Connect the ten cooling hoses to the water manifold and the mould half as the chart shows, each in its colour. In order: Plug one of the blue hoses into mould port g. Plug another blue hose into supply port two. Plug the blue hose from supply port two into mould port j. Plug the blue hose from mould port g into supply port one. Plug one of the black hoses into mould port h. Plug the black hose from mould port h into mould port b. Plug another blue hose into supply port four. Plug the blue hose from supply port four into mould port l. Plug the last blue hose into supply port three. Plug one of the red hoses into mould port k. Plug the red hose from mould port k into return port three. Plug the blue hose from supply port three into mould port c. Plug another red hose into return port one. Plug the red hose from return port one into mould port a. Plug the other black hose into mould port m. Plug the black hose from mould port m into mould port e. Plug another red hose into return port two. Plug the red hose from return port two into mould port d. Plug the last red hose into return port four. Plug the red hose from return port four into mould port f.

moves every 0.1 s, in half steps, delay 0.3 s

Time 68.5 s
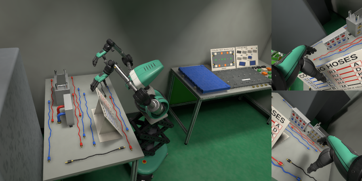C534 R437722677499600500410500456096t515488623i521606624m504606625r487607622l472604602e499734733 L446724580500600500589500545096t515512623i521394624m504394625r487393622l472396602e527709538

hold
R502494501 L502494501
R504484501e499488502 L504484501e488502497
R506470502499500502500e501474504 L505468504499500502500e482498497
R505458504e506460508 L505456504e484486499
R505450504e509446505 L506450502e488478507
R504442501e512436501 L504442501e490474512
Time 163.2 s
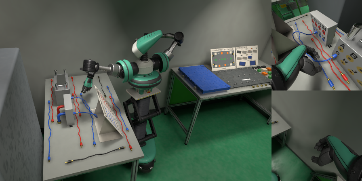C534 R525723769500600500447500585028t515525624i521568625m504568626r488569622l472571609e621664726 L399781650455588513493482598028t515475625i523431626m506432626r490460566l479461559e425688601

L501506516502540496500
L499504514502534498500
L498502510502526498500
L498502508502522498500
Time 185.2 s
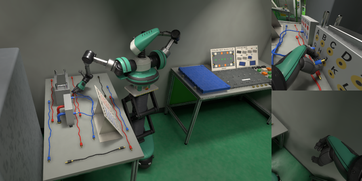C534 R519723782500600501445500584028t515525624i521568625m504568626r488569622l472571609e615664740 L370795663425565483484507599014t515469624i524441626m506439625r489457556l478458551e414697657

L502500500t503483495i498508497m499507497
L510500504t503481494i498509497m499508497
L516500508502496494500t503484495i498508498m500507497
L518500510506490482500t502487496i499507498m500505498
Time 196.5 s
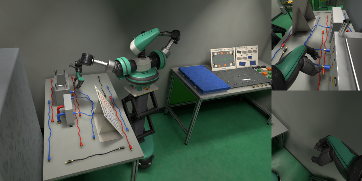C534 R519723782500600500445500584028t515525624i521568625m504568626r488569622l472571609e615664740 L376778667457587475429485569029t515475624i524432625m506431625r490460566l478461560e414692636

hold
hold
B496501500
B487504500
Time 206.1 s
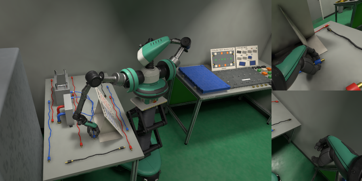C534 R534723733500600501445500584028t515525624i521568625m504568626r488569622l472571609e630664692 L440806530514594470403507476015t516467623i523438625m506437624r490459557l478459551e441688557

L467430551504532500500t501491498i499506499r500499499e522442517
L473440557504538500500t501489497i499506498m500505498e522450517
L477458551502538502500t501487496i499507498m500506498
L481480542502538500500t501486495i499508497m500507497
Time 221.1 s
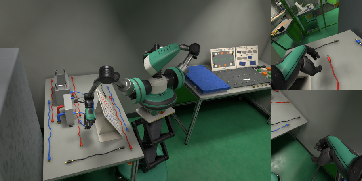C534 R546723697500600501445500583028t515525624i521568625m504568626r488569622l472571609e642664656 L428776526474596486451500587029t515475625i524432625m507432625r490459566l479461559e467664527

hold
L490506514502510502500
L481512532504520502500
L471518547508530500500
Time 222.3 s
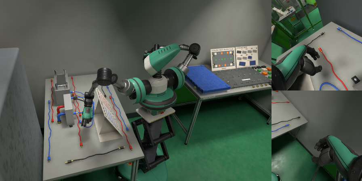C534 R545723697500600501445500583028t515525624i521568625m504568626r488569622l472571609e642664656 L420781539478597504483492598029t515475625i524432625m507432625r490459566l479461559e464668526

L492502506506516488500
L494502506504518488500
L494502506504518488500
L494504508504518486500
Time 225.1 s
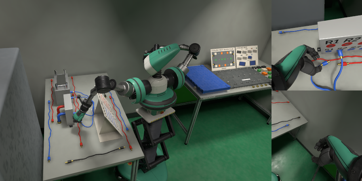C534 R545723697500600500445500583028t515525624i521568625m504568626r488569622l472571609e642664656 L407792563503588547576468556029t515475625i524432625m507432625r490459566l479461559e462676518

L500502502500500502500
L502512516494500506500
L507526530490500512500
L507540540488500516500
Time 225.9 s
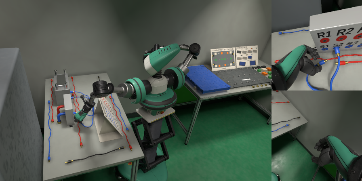C534 R545723697500600501445500583028t515525624i521568625m504568626r488569622l472571609e642664656 L408800570494591540579479558029t515475625i524432625m507432625r490459566l479461559e457688516

L502522500
hold
hold
L502502500
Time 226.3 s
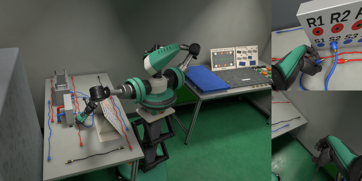C534 R545723697500600501445500583028t515525624i521568625m504568626r488569622l472571609e642664656 L407807571491592538579483559029t515475625i524432625m507431625r490459566l479461559e453695517

hold
Lt500496500i500502500m500502500
L500504498500494500500t500494500i500505500m500505500
L498504496500488500500t500494500
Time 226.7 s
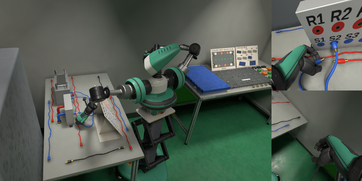C534 R545723697500600500445500583028t515525624i521568625m504568626r488569622l472571609e642664656 L407807571491592538579483559028t515475625i524432625m507432625r490459566l479461559e453695517

Lt500495500i500505500m500504500
L500502498t500495500i500505500m500504500
Lt500495500i500505500m500504501
L500502500t500500499i500506500m499499501
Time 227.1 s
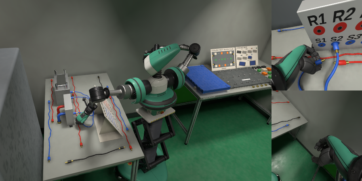C534 R545723697500600500445500583028t515525624i521568625m504568626r488569622l472571609e642664656 L407807571489592538576483563017t515469625i524437625m507437625r490459566l479461559e453696517

Lt500496499i499502500m499501500
Lt500489497i499504498m499504498r500500499l500499499
Lt501481495i498507497m500508497r500500497l500500498
Lt502478492i498509496m500509496l501500497
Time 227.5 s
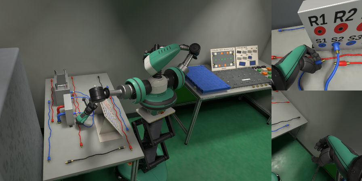C534 R545723697500600501445500583028t515525624i521568625m504568626r488569622l472571609e642664656 L407807571489592538576483563015t515469625i524441626m506438625r490459566l479461559e453696517

Lt502479493r500500497l501500497
L500496500r500500497
L500486500l500500498
L502480500500508502500i499509497r500500497l500500498
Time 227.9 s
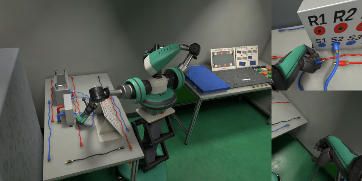C534 R545723697500600500445500583028t515525624i521568625m504568626r488569622l472571609e642664656 L407807571489592538576483563012t515466625i523440625m507438625r490459563l479461556e453696517

L504482502498522504500
L506488502496534504500r500499497l500499498
L508494502496538504500
L508498500498538506500
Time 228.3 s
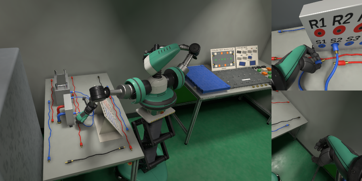C534 R545723697500600500445500583028t515525624i521568625m504568626r488569622l472571609e642664656 L407804571490592538580484558012t515466625i524441625m507438625r491459559l479461554e454693517

L508500502498538506500r499499498l500499499
L506498502498536506500e516504480
L504498502498532506500e527526455
L504498502500530506500r500499499l500499499e535542445
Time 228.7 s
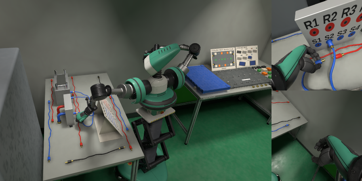C534 R545723697500600500445500583028t515525624i521568625m504568626r488569622l472571609e642664656 L409804571497593538593489535011t515466625i524441625m507438625r490458557l479460552e456690516

L506500502500532506500e539546445
L508500502498534506500e539542451
L508498504500536508500e535536461
L506498504500538508500e527522471
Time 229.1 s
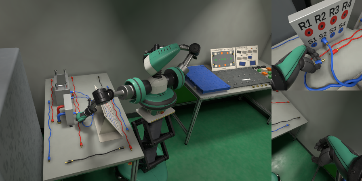C534 R545723697500600500445500583028t515525624i521568625m504568626r488569622l472571609e642664656 L410804571502593537599493512011t515466625i524441625m507438625r490457556l478458551e462696506

L506500502500540508500
L508500502500540506500
L508500502502538506500
L508498502502538506500
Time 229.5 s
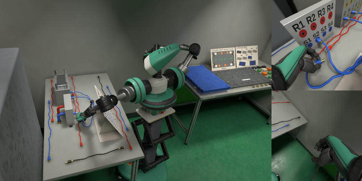C534 R545723697500600501445500583028t515525624i521568625m504568626r488569622l472571609e642664656 L412804572508593535598499482011t515466625i524441625m507438625r490457556l478458551e468702500

L506498504502538506500
L506498504504538506500
L506502502504538506500e486494512
L508504502504538506500
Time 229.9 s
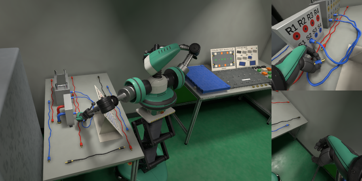C534 R545723697500600500445500583028t515525624i521568625m504568626r488569622l472571609e642664656 L414804573513593533590503456011t515466625i524441625m507438625r490457556l478458551e468701500

L506508504504528504500
L502514502502514502500e484502512
L500516500
L502514500
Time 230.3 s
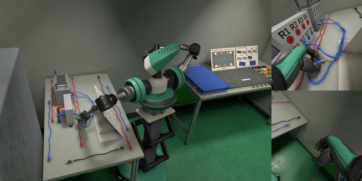C534 R545723697500600500445500583028t515525624i521568625m504568626r488569622l472571609e642664656 L416805573518593532577507437011t515466625i524441625m507438625r490457556l478458551e465701502

L500506500
hold
hold
hold
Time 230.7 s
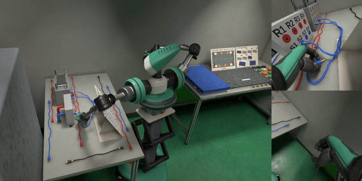C534 R545723697500600501445500583028t515525624i521568625m504568626r488569622l472571609e642664656 L416807573518593533577508436012t515466625i524441625m507438625r490457556l478458551e464702503

Lt501487496i499506498m499506498
Lt500497499i500501499m500502499
Lt500501500i500499500m500499500
Lt500501500i500499500m500499500
Lt500502500i500498500m500498500
Lt500502500i500498500m500498500
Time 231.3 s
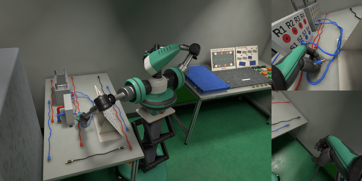C534 R545723697500600500445500583028t515525624i521568625m504568626r488569622l472571609e642664656 L416807573518593533577508436013t516466625i524440625m507437625r490457556l478458551e464702503

Lt500508500i500493500m500493500r500501502l500501501
Lt499509499i499492500m500495500r500503503l501503503
Lt499505499i499493500m500498500r500502506l500501504
Li499498500r500501504l500501503
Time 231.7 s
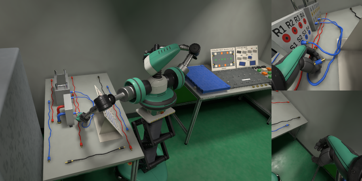C534 R545723697500600500445500583028t515525624i521568625m504568626r488569622l472571609e642664656 L416808573518593532577507436019t516469625i524437625m507435625r490457556l478458551e463702503

L500500500498500500500t500499500i500501500l500499504
L500502500496500504500i500502500r500500505l501501505
L502504502494500504500t500495499m499503499r500500504
Lt501489498i500504499m499506498r500500501l501500500
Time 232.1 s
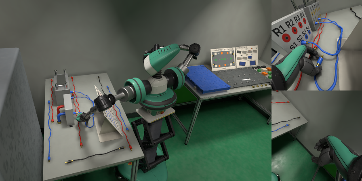C534 R545723697500600501445500583028t515525624i521568625m504568626r488569622l472571609e642664656 L416808573518593532577507436030t515476624i523430625m507432625r490460561l478460556e463702503

L502502500t501485497i499506499m499507498r500500497l501500497
Lt501490498i499504499m500504499
Lt500498500i500503500m500501500r500500497l501500497
Lt500503501i500502500r500500497
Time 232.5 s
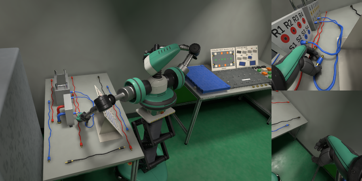C534 R545723697500600501445500583028t515525624i521568625m504568626r488569622l472571609e642664656 L416808573516594529577507436021t516469623i523432625m506436624r490460564l479461558e464703503

Lt499504501m500499501l500500498
Li500501500r500499498l500499498
L500504500r500498500l500499500
L500506500r500499501
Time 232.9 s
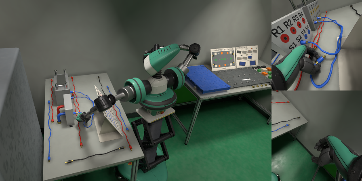C534 R545723697500600501445500583028t515525624i521568625m504568626r488569622l472571609e642664656 L416808573516594530577507436016t516467623i523434625m506438624r490460560l479461555e464703503

Lm500499501r500500502l500500502
Lt500501501r500500503l500501502
Ll500501502
hold
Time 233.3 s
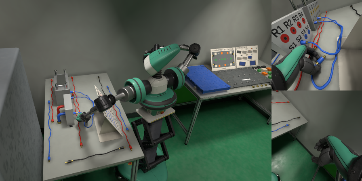C534 R546723697500600501445500583028t515525624i521568625m504568626r488569622l472571609e642664656 L416808573516594530577507436018t515469623i523434625m506438624r490459560l479460555e464703503

L500506502r499501501l500500501e494500504
L502504514r500501501e492502506
L502502522l500500501e492504506
L502502518r500500501e496506502
L500502508t500505500i500498500m500494501e498504500
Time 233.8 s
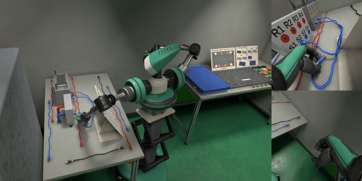C534 R546723697500600501445499583028t515525624i521568625m504568626r488569622l472571609e642664656 L416808574516594529577507436018t515469624i523434625m506438624r490460563l478460557e463702504

Le500504498
L500502500500500502500
hold
hold
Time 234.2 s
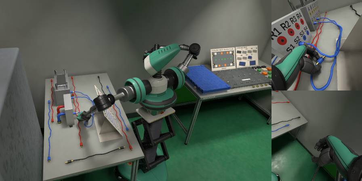C534 R545723697500600501445500583028t515525624i521568625m504568626r488569622l472571609e642664656 L416808576516594529577507436022t515470624i523433625m506436625r490460564l478461558e462703504

L500502500
Lt500495500i500503500m500505500
Lt501489498i500506499m500508499r500500499l501500499
Lt501483496i499509498m500511497r500500497l501499498
